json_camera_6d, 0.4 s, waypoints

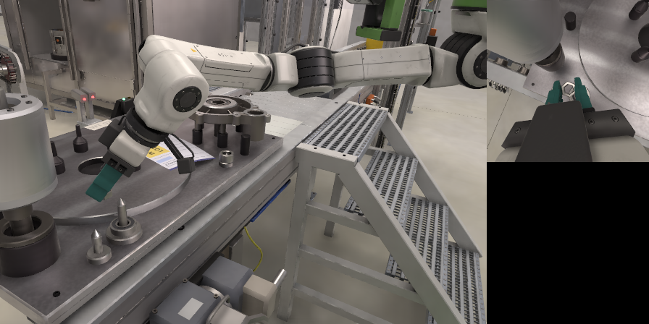R -241 41 588, -64 70 32, -2 -43 90, 27. Camera 587, 6 -90 -43
{"arm": {"position": [-0.241, 0.041, 0.588], "rotation": [-0.767, -0.571, -0.294, -0.021, -0.435, 0.900], "gripper": 0.027}}

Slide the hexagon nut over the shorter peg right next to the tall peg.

{"arm": {"position": [-0.241, 0.079, 0.559], "rotation": [-0.762, -0.576, -0.295, -0.020, -0.435, 0.900], "gripper": 0.014}}
